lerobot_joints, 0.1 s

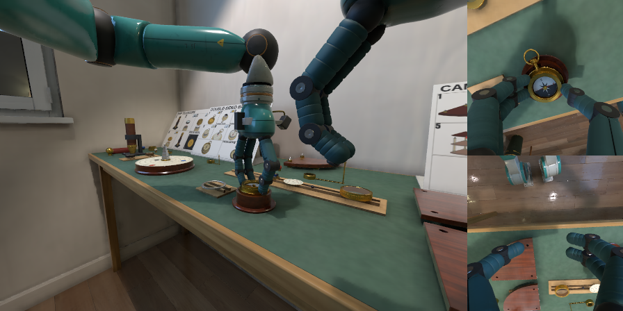R joints 131 41 -73 123 107 -87 31, 317 19 133, 0 0 -100, 15 99 0, 57, tips 0 -38 136, 12 37 137, -12 37 137. L joints 111 75 -79 117 -85 83 -56, 468 199 47, 0 0 -100, -54 -84 0, 43, tips 0 31 145, 12 -29 147, -12 -29 147. Torso joints 355. Base. Camera 169 51 154, 82 54 -17, 55 -83 0
{"right_j1.pos": 131.0, "right_j2.pos": 40.5, "right_j3.pos": -72.7, "right_j4.pos": 123.2, "right_j5.pos": 107.1, "right_j6.pos": -87.2, "right_j7.pos": 30.5, "right_grip.pos": 45, "right_thumb_x.pos": 0.0, "right_thumb_y.pos": -37.6, "right_thumb_z.pos": 135.9, "right_index_x.pos": 11.5, "right_index_y.pos": 36.6, "right_index_z.pos": 136.7, "right_middle_x.pos": -11.5, "right_middle_y.pos": 36.5, "right_middle_z.pos": 136.7, "left_j1.pos": 111.2, "left_j2.pos": 75.0, "left_j3.pos": -78.7, "left_j4.pos": 116.6, "left_j5.pos": -84.6, "left_j6.pos": 82.9, "left_j7.pos": -55.8, "left_grip.pos": 34, "left_thumb_x.pos": 0.0, "left_thumb_y.pos": 30.9, "left_thumb_z.pos": 145.3, "left_index_x.pos": 11.5, "left_index_y.pos": -29.1, "left_index_z.pos": 146.6, "left_middle_x.pos": -11.5, "left_middle_y.pos": -29.4, "left_middle_z.pos": 146.5, "t1.pos": 355.2, "forward.pos": 0.0, "left.pos": 0.0, "turn_left.pos": 0.0}

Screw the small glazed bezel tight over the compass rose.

{"right_j1.pos": 131.1, "right_j2.pos": 40.6, "right_j3.pos": -72.7, "right_j4.pos": 123.2, "right_j5.pos": 107.2, "right_j6.pos": -87.3, "right_j7.pos": 30.5, "right_grip.pos": 45, "right_thumb_x.pos": 0.0, "right_thumb_y.pos": -37.6, "right_thumb_z.pos": 135.9, "right_index_x.pos": 11.5, "right_index_y.pos": 36.2, "right_index_z.pos": 137.4, "right_middle_x.pos": -11.5, "right_middle_y.pos": 36.4, "right_middle_z.pos": 137.5, "left_j1.pos": 111.9, "left_j2.pos": 75.1, "left_j3.pos": -79.6, "left_j4.pos": 116.7, "left_j5.pos": -84.6, "left_j6.pos": 82.5, "left_j7.pos": -76.7, "left_grip.pos": 21, "left_thumb_x.pos": 0.0, "left_thumb_y.pos": 16.4, "left_thumb_z.pos": 141.5, "left_index_x.pos": 11.5, "left_index_y.pos": -19.0, "left_index_z.pos": 144.6, "left_middle_x.pos": -11.5, "left_middle_y.pos": -20.5, "left_middle_z.pos": 144.8, "t1.pos": 354.6, "forward.pos": 0.0, "left.pos": 0.0, "turn_left.pos": 0.0}
